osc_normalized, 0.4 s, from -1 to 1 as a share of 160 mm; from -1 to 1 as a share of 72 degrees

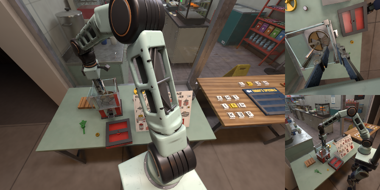R 530 154 331, 0 0 -100, -98 20 0, 26. Base. Camera -9 104 823, 60 -26 -75, -40 -92 0

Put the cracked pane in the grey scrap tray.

[-0.005, -0.015, -0.285, 0.000, 0.000, 0.000, 0.62, 0.000, 0.000, 0.000]
